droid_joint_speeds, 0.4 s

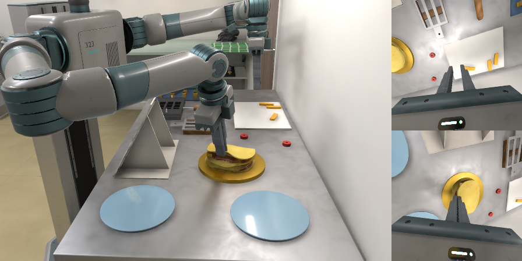R joints 89 39 -85 102 -82 78 -117, 609 -118 77, 0 31 -95, 0 95 31, 2. L joints 99 47 -85 109 -84 98 -102, 584 251 152, 6 2 -100, -26 97 0, 24. Torso joints 652. Camera 913 -831 478, -43 81 -41, 89 46 -2

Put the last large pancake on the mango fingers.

[0.00, 0.00, 0.00, 0.00, 0.00, 0.00, 0.00, 0.73, 0.00, 0.00, 0.00, 0.00, 0.00, 0.00, 0.00, 0.82, 0.000]
